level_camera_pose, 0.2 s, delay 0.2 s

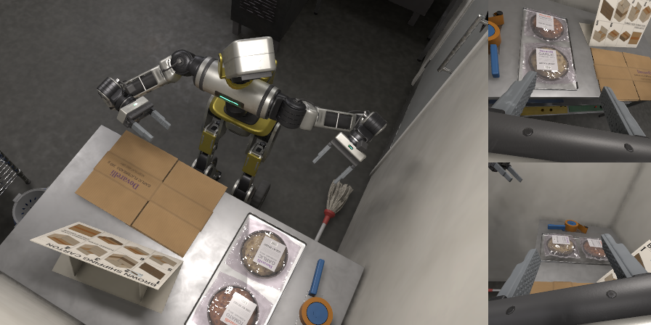R -187 1181 674, 77 17 -61, -50 -42 -75, 80. L 357 1226 576, -64 54 -55, -71 -16 68, 83. Base. Camera 1562, 7 90 44, 100 -7 0
R453795418577517439450458425080 L589807394436554445429484568083 B500500500

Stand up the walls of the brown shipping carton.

R433815423560548436452458423055 L565821390439569460445500584060
